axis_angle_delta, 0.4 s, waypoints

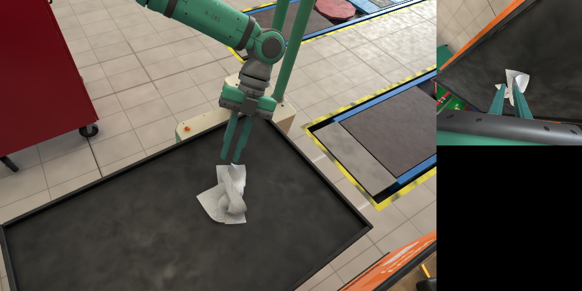R 250 580 981, 47 36 -81, -79 59 -20, 22. Camera 507 898 1583, -33 -48 -81, -87 50 6

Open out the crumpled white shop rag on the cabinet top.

position: 2.1 1.3 -3.6; rotation: 0.00 -0.01 1.00 1.0
